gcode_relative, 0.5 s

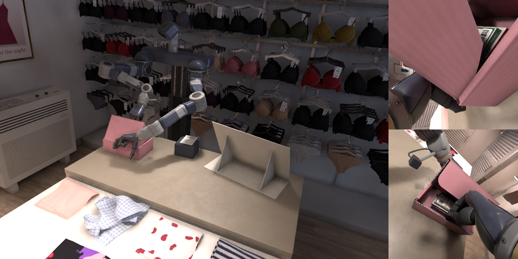R 471 22 122, 9 1 -100, 99 6 9, 0, tips 13 53 120, 21 48 124, 3 49 123, -10 43 56, -22 42 51. L 672 66 57, 47 -25 -84, 11 97 -22, 96, tips 16 8 123, 24 -106 124, 7 -106 125, -10 -40 66, -21 -39 60. Base. Camera 1718 935 820, -83 -36 -41, -43 90 7

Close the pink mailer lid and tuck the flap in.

T1 G91 G1 X6.6 Y1.4 Z-11.9 A-0.3 B-2.3 C0.1 S0.0
T2 M100 (thumb) -1.2 3.9 0.0
